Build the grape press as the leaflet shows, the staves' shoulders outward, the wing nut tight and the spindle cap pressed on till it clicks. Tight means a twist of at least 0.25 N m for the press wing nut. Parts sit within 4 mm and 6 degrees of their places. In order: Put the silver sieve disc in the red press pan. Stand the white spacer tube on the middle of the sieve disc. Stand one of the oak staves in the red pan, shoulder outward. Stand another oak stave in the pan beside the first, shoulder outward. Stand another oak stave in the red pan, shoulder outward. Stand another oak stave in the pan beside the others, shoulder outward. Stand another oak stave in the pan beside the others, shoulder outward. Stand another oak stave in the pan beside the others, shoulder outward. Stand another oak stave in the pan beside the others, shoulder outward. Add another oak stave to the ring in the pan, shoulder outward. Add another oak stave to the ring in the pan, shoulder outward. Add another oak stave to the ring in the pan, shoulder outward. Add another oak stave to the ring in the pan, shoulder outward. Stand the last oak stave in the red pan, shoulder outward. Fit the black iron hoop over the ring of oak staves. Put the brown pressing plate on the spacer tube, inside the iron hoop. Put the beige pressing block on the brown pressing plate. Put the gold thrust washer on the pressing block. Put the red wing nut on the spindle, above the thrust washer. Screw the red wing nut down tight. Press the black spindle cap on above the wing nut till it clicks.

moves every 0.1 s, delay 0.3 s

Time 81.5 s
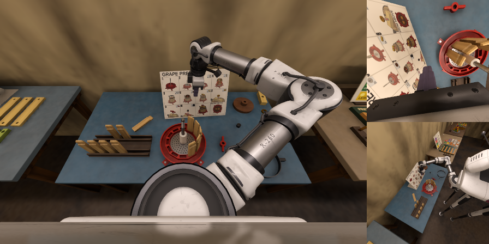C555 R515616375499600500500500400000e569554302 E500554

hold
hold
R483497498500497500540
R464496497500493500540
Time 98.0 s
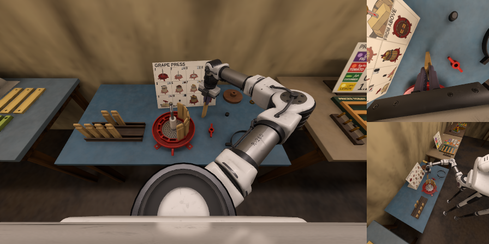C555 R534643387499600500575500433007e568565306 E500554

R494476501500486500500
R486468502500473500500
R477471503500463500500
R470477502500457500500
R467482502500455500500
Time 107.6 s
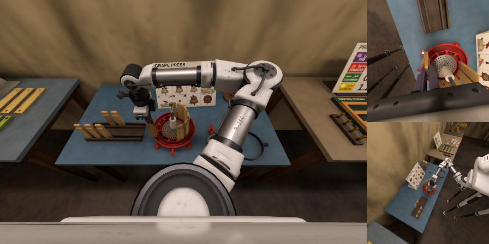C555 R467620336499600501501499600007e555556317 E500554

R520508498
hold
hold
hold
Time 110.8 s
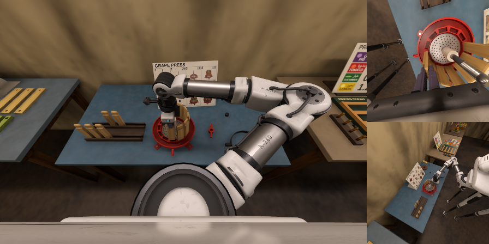C555 R484627333500600500500500600007e569559304 E500554

R501512500
hold
R500512500499501500500
hold
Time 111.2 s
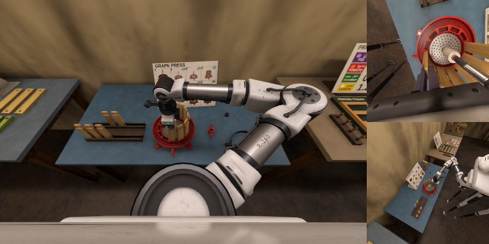C554 R484629334500600501500499600007e569560305 E500554

hold
R500503499
R499494499
R499485499
R500478499
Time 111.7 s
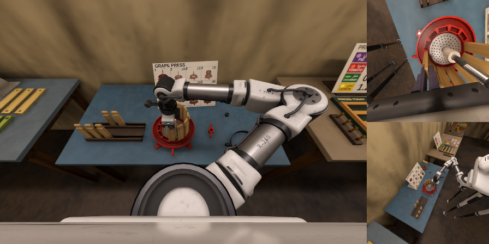C554 R484629334500600501501499600007e569560305 E500554

R501484500
hold
hold
hold
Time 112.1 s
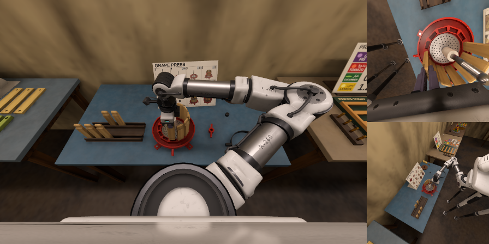C555 R484623333500600501501499600007e569557303 E500554

hold
hold
hold
R500501499
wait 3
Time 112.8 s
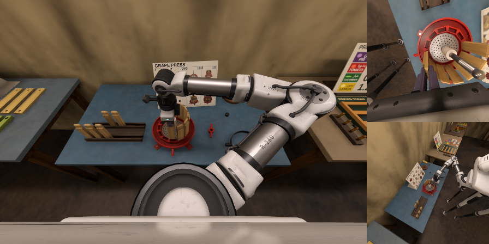C555 R484622333500600501501499600007e569557303 E500554

R501505501
R501511501500499500500
R500515501
R499515500
R500515500
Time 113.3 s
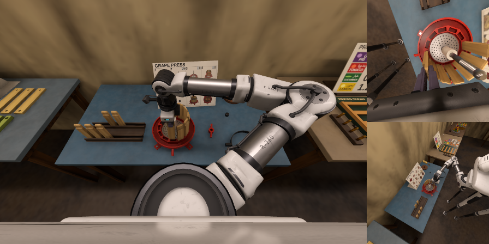C555 R485624333500600501501499600007e569558303 E500554

R500515500
R501512500
hold
hold
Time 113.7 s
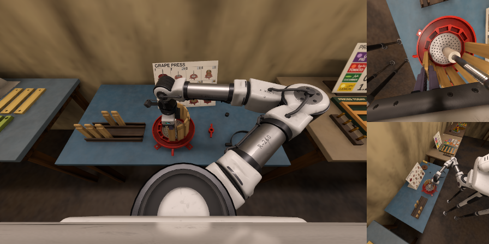C555 R484629334500600501500499600007e569560304 E500554

hold
R500512500
R500506500
R499495501
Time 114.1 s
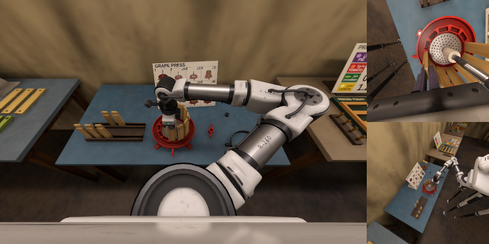C554 R485629334500600501500499600007e569560304 E500554

R499490501
R500490500
R500495499
hold
hold
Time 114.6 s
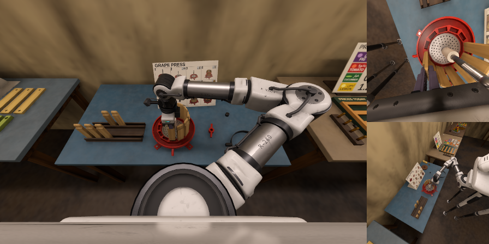C555 R484626334500600501500499600007e569558304 E500554

R500503500500501498500
R499505500500501497500
R499504500
hold
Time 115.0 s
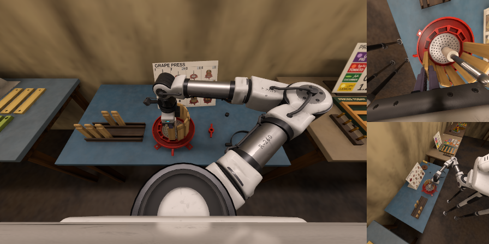C555 R484626334501600500501499600007e569558304 E500554

hold
hold
hold
R500504500
R500508500499499500500
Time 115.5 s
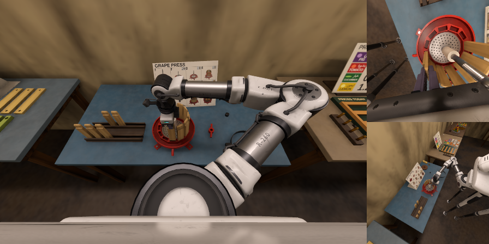C555 R484627334503600501501499600007e568558305 E500554

R500511499
R499511500
R499512499
R500511499
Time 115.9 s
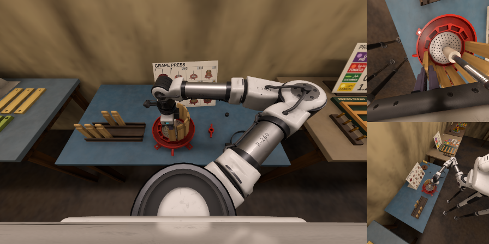C555 R484630333503600500500500600007e568559306 E500554

R501507499
hold
hold
R500502500500500500500
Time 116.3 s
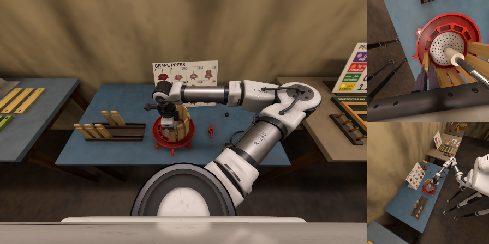C555 R484634333503600500500500600007e567561306 E500554

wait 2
R500502500500500500525
R501501500
R501501499
R501498499
R499488498
R495477500
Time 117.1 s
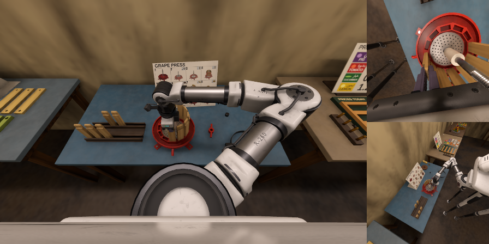C555 R484634333503600500500500600007e568561306 E500554

R481478506
R465487512
R449496519
R439499522500500501500e448505545
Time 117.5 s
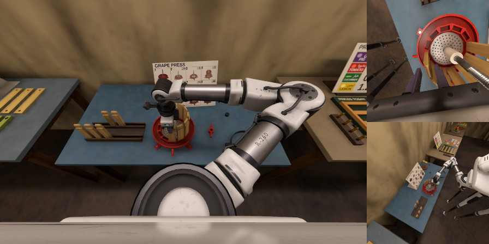C555 R483628333503600500500500600032e566557308 E500554

R434501523
R433503522
R431503522500500501500
R430503521
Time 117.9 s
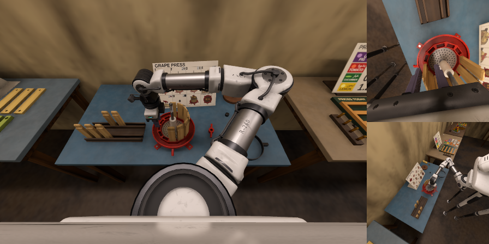C555 R462626340502600500500500600032e546558325 E500554

R431502522
R433502522501500502500
R433502522
R433503521
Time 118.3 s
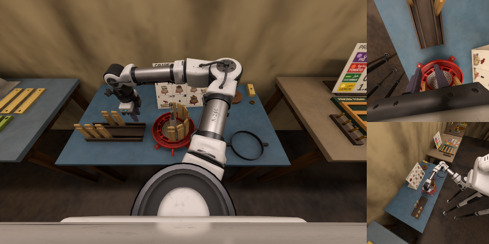C555 R438627348502600499500501600032e526560334 E500554

R433505521
R437508521
R448511518
R462513514
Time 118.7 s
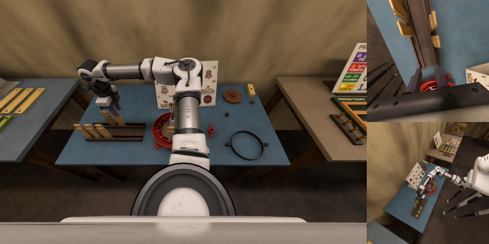C555 R411628356501600499500501600032e499563339 E500554

R479510508
hold
hold
hold
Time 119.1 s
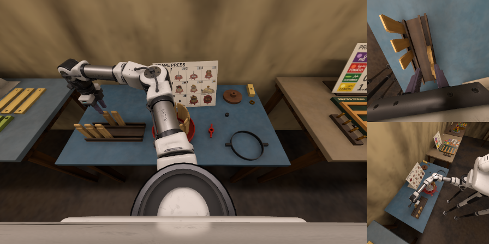C555 R389632364501600499500501600032e473568335 E500554

R500500501
R500502502
R498512506
R498523509
